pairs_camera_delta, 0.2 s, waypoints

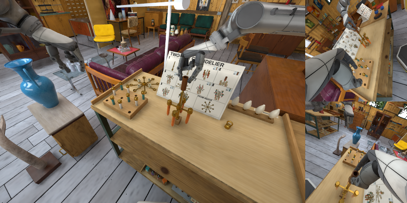R 132 -94 468, -16 86 48, -84 -37 39, 8, tips 16 33 134, 17 66 135, 7 48 67, -11 46 60. L -315 -131 467, -1 69 72, -98 14 -16, 21, tips 14 -25 134, 16 -77 136, 7 -47 80, -11 -43 71. Base. Camera 1334, 0 -74 -67

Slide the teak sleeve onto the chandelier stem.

R: position x=+0 y=+3 z=+4 grip=-8 thumb thumb_x=-1 thumb_y=+14 thumb_z=-4 index index_x=+2 index_y=-13 index_z=-4 middle middle_x=+0 middle_y=+0 middle_z=+0 ring ring_x=+0 ring_y=-1 ring_z=+0 | L: position x=+0 y=+0 z=+0 grip=+1 thumb thumb_x=+0 thumb_y=+0 thumb_z=+0 index index_x=+0 index_y=+0 index_z=+0 middle middle_x=+0 middle_y=+0 middle_z=+0 ring ring_x=+0 ring_y=+0 ring_z=+0 | base forward=+0 left=+0 turn_left=+0.0
